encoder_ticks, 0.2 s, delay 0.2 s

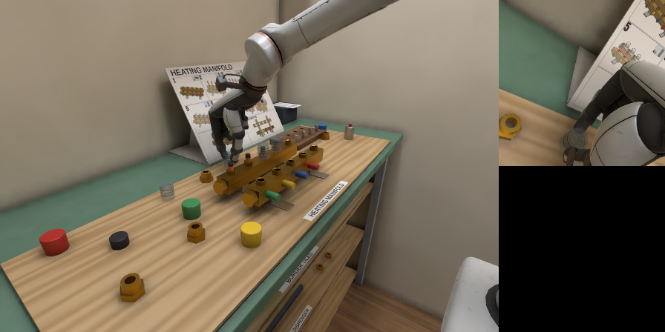R joints -3 17 97 -21 36 10, 723 33 52, -1 0 -100, 99 -12 -1, 10, tips 22 43 176, 23 87 178, 9 62 99, -14 57 88, -30 57 79. Torso joints 325. Base. Camera 209 499 321, 63 -66 -41, -73 -68 -2
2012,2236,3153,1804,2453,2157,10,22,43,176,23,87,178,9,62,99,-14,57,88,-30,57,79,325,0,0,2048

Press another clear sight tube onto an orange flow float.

1998,2161,3134,1787,2566,2114,0,24,67,169,26,65,170,9,62,93,-14,58,83,-30,58,75,325,0,0,2048
